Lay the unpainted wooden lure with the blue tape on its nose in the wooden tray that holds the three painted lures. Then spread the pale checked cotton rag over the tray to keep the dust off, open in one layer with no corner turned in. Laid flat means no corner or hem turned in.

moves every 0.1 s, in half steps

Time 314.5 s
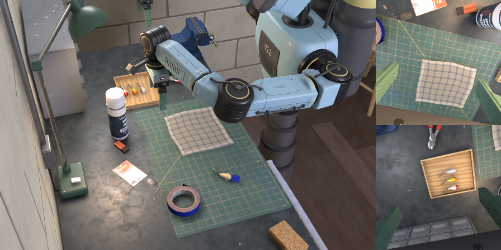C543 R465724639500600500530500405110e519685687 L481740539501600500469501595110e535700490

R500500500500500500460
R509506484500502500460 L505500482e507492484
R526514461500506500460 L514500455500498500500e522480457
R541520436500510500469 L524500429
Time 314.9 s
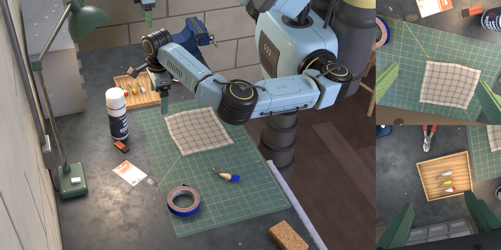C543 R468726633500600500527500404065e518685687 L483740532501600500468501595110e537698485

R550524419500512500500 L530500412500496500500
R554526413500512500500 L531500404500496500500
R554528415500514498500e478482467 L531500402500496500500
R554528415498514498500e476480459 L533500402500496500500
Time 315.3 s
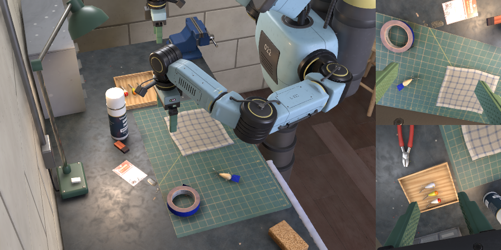C543 R478731616500600501518501402055e514682681 L489740514500600500466500594110e547698469

R554526413498514500500e474482453 L531500402500496498500
R554528413500512500500e471482445 L531500402500496498500
R554528415500512498500e471482439 L531500404500496500500
R554530415498514498500e470486431 L531500402498496500500
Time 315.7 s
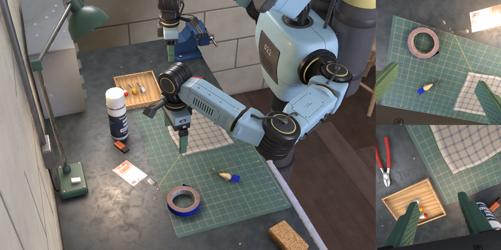C543 R490737597500600501509501400055e508678669 L496740492501600500463500593110e559700456

R554532415498514500500e472486427 L531500404498496500500
R552534417500512500500e474488419 L531500404500496500500
R552536417500512500500e475492413 L533502402500496500500
R552536415498514500500e479496411 L533502402500496498500
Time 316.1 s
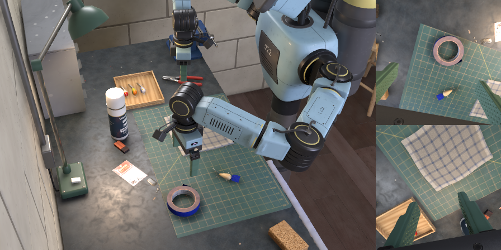C543 R501745578500600501499501400055e502675651 L503740471500600500461500592110e572701447

R552536417498514500500e485500407 L531500402500496498500
R550538419500512500500e491504402 L531500404498496500500
R550542417500512500500e495508400 L531500404498496500500
R550544417498512500500e501514398 L531500402500496500500
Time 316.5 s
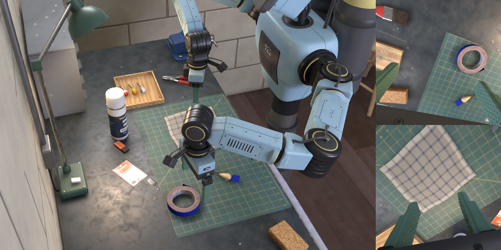C543 R512753560500600501489501401055e499676629 L510740450501600500458501591110e582702443

R550544419498512500500e505518404 L531500404500496500500
R550544421500512498500e511522403 L528500418
R550546419500512500500 L521500437498498500500
R548548419498512500500 L512500461
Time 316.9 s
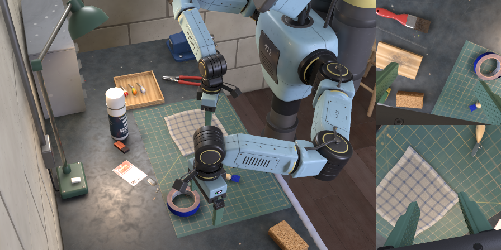C543 R523763541500600501480501402055e502681606 L516740432501600500456500590110e588702441

R548548421498512500500
R548546421498512500500
R548546419498512500500
R550546419500512500500 L500500500
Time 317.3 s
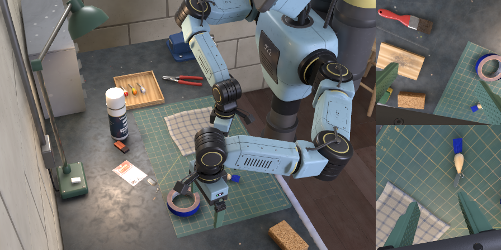C543 R535775521501600500469501405055e509690587 L516740430501600500456501590110e588702441

R550546419500512500500e548552427
R542540430498510502500e541564442
R531530446498508502500e526572465
R518518469e511562483
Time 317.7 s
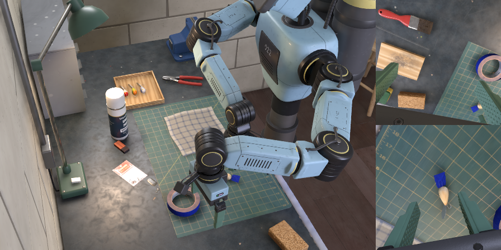C543 R543783509500600501463501407055e518704574 L516740430501600500456501590110e588702441

R507508488
hold
hold
hold
hold
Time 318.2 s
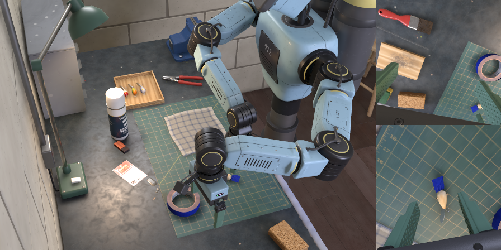C543 R544784507500600500462500407055e518707573 L516740430501600500456501590110e588701441

R488522505500500500492
R478546507
R476560505e493550512
R484562503e498560508
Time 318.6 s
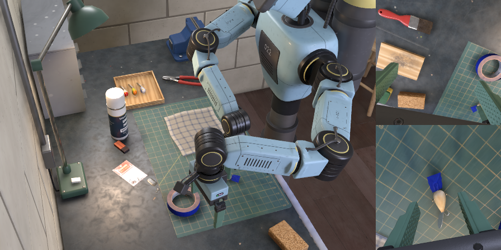C543 R540794508500600500462500407055e517713574 L516740430501600500456501590110e588702441

R492556502e502546506
R496542500e504538506
R500522500e502522504
R500506500
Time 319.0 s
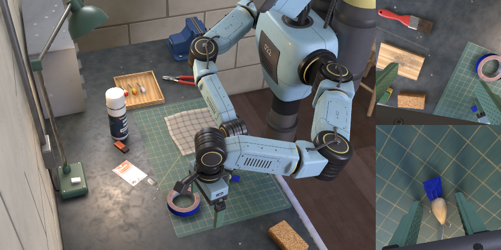C543 R539802509500600501462500407047e518722575 L516740430501600500456501590110e588702441

hold
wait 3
R500500500500500500470
hold
hold
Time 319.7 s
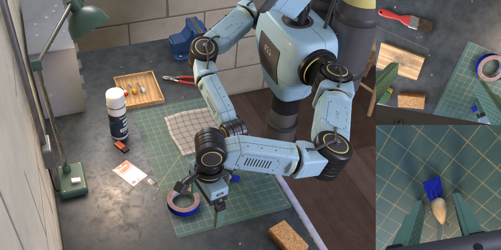C543 R539801508500600500462500407041e518722575 L516740430501600500456501590110e588702441

hold
hold
hold
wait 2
R498468502500502500500
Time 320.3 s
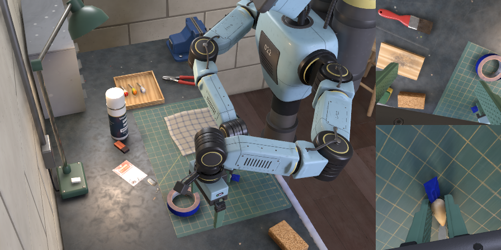C543 R539801508500600500462500407019e518722575 L516740430501600500456501590110e588702441

R494438508500506500500
R477434527500516500500
R462446544500528498500
R453466555500534498500
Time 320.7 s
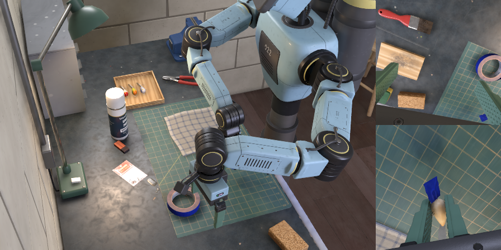C543 R535788514500600500451500413019e511713582 L516740430501600500456501590110e588702441

R451486559502536500500
R451496559502536500500
R451496557500538500500
R449496557500538500500
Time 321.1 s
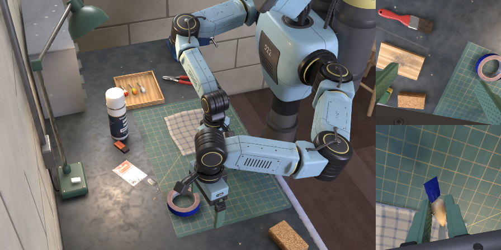C543 R524786527500600500429500430019e502710595 L516740430501600500456501590110e588702441

R451496559502536500500
R451496559502536500500
R449496557500536500500
R449494557500536500500
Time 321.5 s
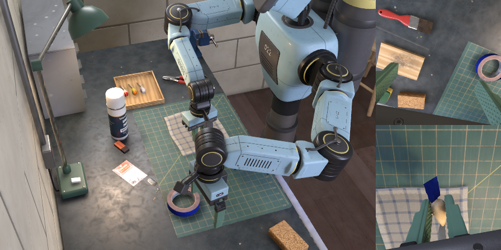C543 R513785540500600500412500452019e496709609 L516740430501600500456501590110e588702441

R451494559500538500500
R451494557500538500500
R451496557502536498500
R451496557502536498500
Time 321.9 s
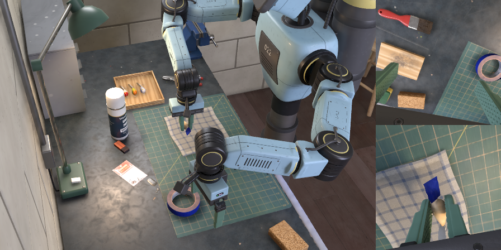C543 R503784551500600499403500476019e493707623 L516740430501600500456501590110e588702441

R449496559500538500500
R449494559500536502500
R451494557502536500500
R451496557502538500500e503492552
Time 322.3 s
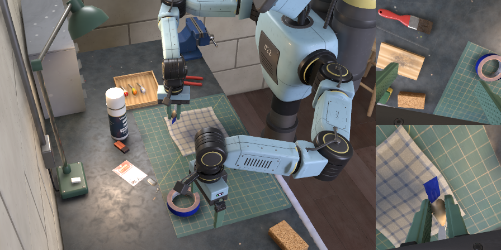C543 R491783566500600500400500507019e493706637 L516740430501600500456501590110e588702441

R449496557500538500500e505492550
R449494557500536500500e507492552
R449496559500536500500e509494552
R449494557500536500500
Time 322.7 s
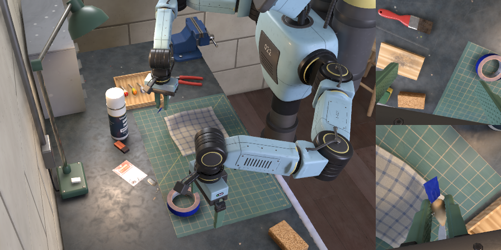C543 R482782577500600500405500532019e494705648 L516740430501600500456501590110e588702441

R451494557502536500500
R451494557502538500500
R449496559500538502500
R449496559500536502500
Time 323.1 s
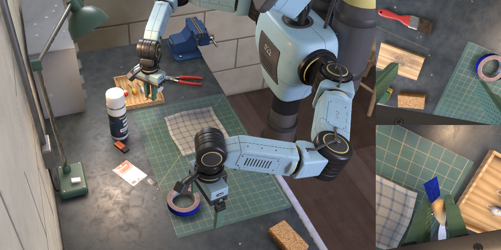C543 R469781591500600500420500560019e497704657 L516740430501600500456501590110e588702441

R449494557500536500500
R451494555500536500500
R453496555500534500500
R460496546500530500500
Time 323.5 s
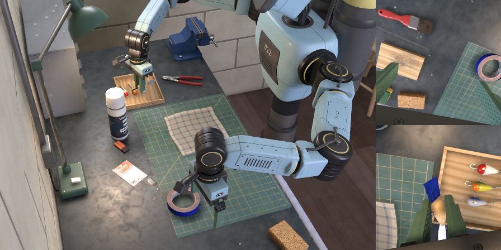C543 R459780604500600500439500580019e499705663 L516740430501600500456501590110e588702441

R470498534500522500500
R483498517502512500500
hold
R500500500500500502500
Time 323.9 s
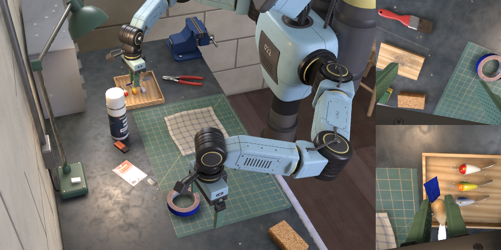C543 R455779609501600500448500586019e499705664 L516740430501600500456501590110e588702441

hold
hold
R510518505
R519538511
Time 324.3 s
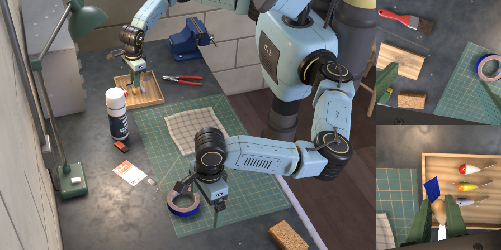C543 R455780609500600500448500586019e500706666 L516740430501600500456501590110e588702441

R525554517e505516514
R523562517e505516510
R515558511
R506550506
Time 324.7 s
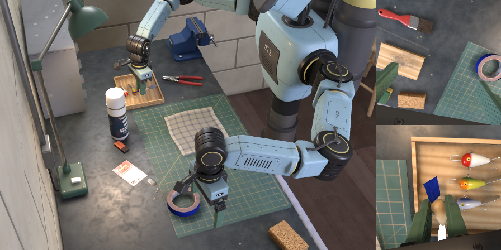C543 R460792612500600500448500586019e501710668 L516740430501600500456501590110e588702441

R502540500
R502534500
R500518500
hold
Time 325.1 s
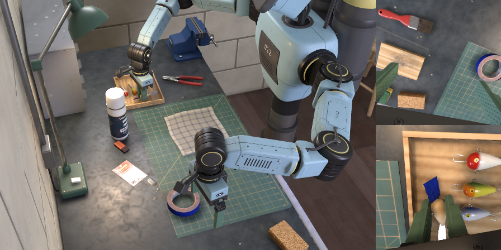C543 R460800613500600500448500586019e500713666 L516740430501600500456501590110e588702441

hold
R500500500
R500500500500500500510
hold
hold
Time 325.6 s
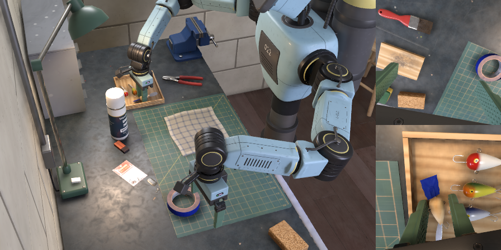C543 R460800613500600500448500586029e500713666 L516740430501600500456501590110e588702441

hold
R500496500
R500472500
R500442500
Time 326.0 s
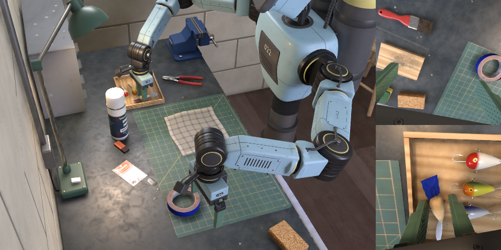C543 R460798613500600500448500586029e501712667 L516740430501600500456501590110e588702441

R506422494500496498500
R515414481500494498500
R536438458500488500500
R555468437500482500500
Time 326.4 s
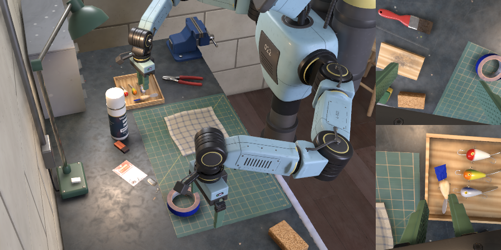C543 R464782608500600500444500583029e501705669 L516740430501600500456501590110e588702441

R564492427500480500500e484490465
R566504424500480500500e482494457
R566508424500480498500e481496451
R564508427500480498500
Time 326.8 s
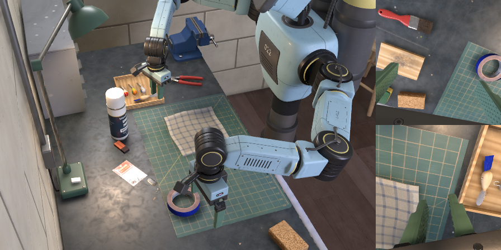C543 R478781591500600500432500573029e498704659 L516740430501600499456501590110e588702441

R553506441500482500500
R538504458500488500500
R519502479500494498500
hold
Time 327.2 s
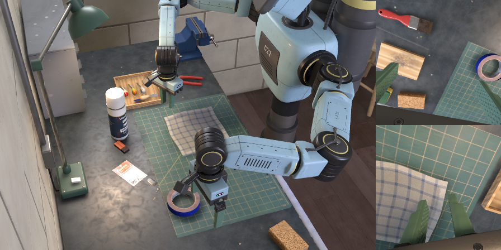C543 R487782581500600500425500566029e495704651 L516740430501600500456501590110e588702441

hold
hold
R498530504500500500511
R496560506
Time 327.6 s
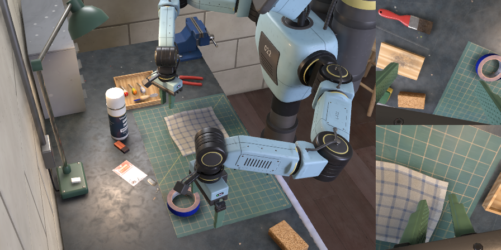C543 R486784582500600500425500566031e495706651 L516740430501600500456501590110e588702441

R498572506
R498568504
R500556502
R500542500
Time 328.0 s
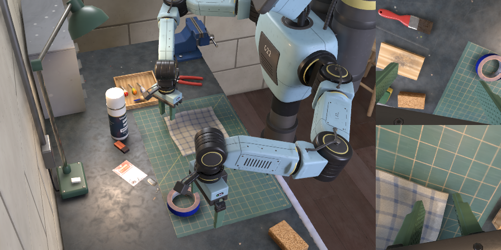C543 R486799583501600501425500566040e495714650 L516740430501600500456501590110e588702441

R500522500
hold
hold
R498502500
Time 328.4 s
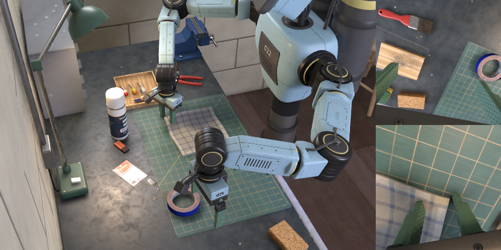C543 R486802583501600500425500566040e495715649 L516740430501600500456501590110e588702441

R498502500500500500460
hold
hold
hold
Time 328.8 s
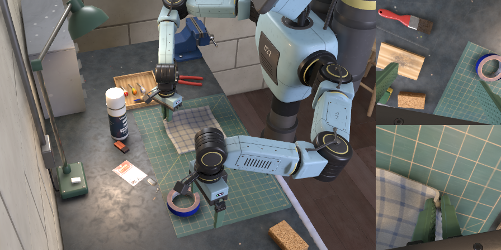C543 R486802583501600500425500566010e495715649 L516740430501600500456501590110e588702441

hold
hold
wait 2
R499478518500510500500
R498456538500522500500
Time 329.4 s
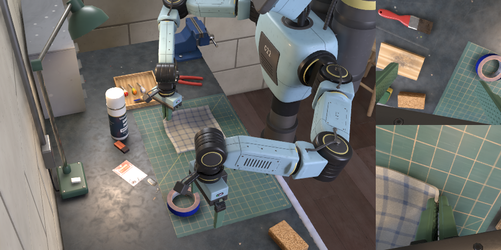C543 R486800584501600500427500568004e495714651 L516740430501600500456501590110e588702441

R495448554500530500500e515466559
R493452564500534500500e519468565
R488462573500534500500e528476569
R484474579502530500500
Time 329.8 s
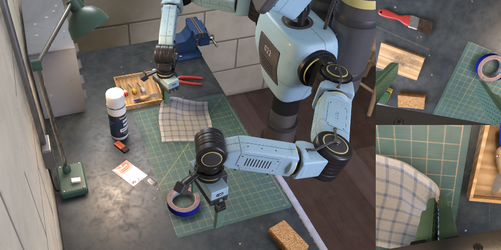C543 R484790598500600500445500584004e500708666 L516740430501600500456501590110e588702441

R476480579502522502500
R468484580502514504500
R458488576504504508500
R450492571506494508500
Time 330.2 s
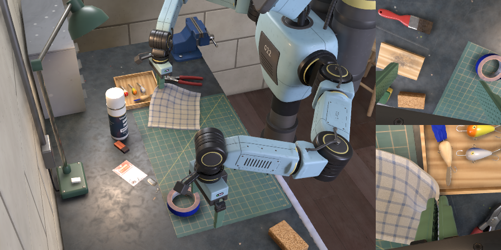C543 R478786615497600502455497589004e507706679 L516740430501600500456501590110e588702441

R445496559506486508500
R448498545504484508500
R467500526504488506500
R488500509502496502500
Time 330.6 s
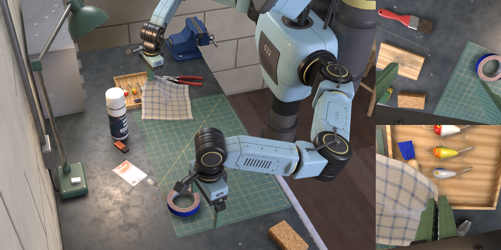C543 R468785626492600505447492584004e510706682 L516740430501600500456501590110e588702441

hold
hold
hold
hold
R486500503502486502500
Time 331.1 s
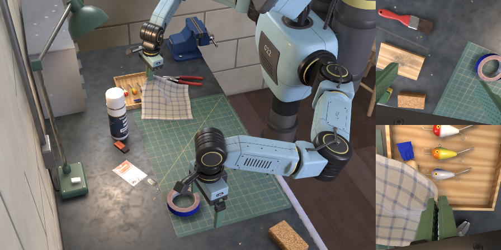C543 R468785626492600505447492584004e510706682 L516740430501600500456501590110e588702441

R470500506504474502500e493492490
R456498510506468502500e489490485
R445496515506466504500
R433494521508466506500
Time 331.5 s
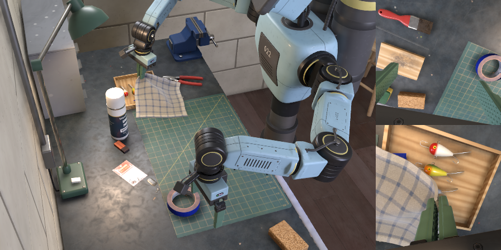C543 R457785629489599507427487567004e508705679 L516740430501600500456501590110e588703441

R425490528508470506500
R427478528506476508500
R433472527506482508500
R443482527504488504500
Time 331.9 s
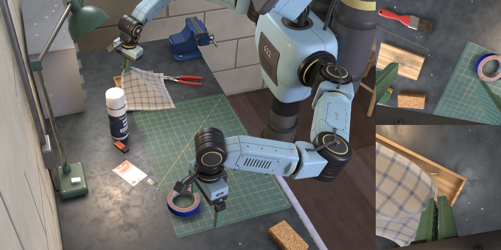C543 R442780635484598509418481554004e506705676 L516740430501600500456501590110e588703441

R451500527502494502500
R461520522502496502500
R471534516
R481540511
